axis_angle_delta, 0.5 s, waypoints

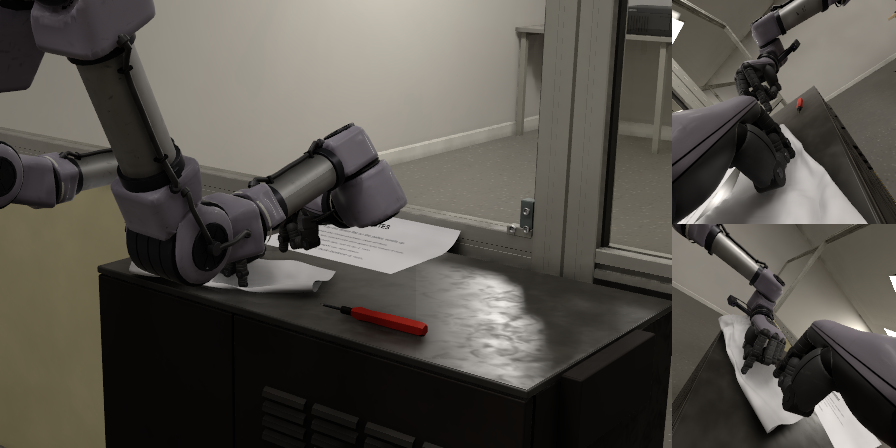R 552 -38 77, 16 50 -85, 26 81 53, 0, tips 21 44 81, 20 47 124, 5 44 75, -11 40 66, -27 38 60. L 538 29 13, 9 -54 -84, -15 83 -54, 0, tips 21 -44 80, 20 -39 121, 5 -43 74, -11 -40 66, -27 -38 60. Base. Camera -633 -1075 515, 76 60 -25, 63 -78 1

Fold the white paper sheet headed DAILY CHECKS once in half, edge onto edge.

right position: 0.2 1.2 -4.9; rotation: 0.41 0.90 -0.11 0.1; thumb: 0.1 0.0 0.0; index: 0.0 0.0 0.1; middle: 0.0 0.0 0.0; ring: 0.0 0.0 0.0; little: 0.0 0.0 0.1
left position: 0.0 0.0 0.0; rotation: -0.91 -0.37 -0.20 0.1; thumb: 0.1 -0.1 0.0; index: 0.0 -0.1 0.0; middle: 0.0 0.0 0.0; ring: 0.0 0.0 0.0; little: 0.0 0.0 0.0
base: 0.0 0.0 0.0
